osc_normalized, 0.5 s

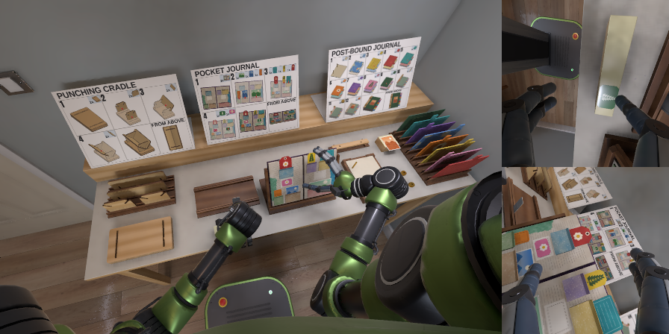R 463 -296 1035, 75 63 -19, 41 -24 88, 126, tips 0 -74 146, 12 73 147, -12 73 147. L 342 -29 878, -14 -1 -99, 99 6 -14, 86, tips 0 53 146, 12 -50 147, -12 -50 147. Base. Camera 101 -14 1704, 52 -9 -85, -18 -98 0

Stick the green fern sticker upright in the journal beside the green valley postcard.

[0.000, 0.000, 0.000, 0.000, 0.000, 0.000, -0.99, 0.000, 0.000, 0.000, 0.000, 0.000, 0.000, 0.000, 0.000, 0.000, -0.002, -0.001, 0.008, 0.000, 0.000, 0.000, -0.29, 0.000, 0.018, 0.005, 0.000, 0.000, 0.000, 0.000, 0.000, 0.000, 0.000, 0.000, 0.000]
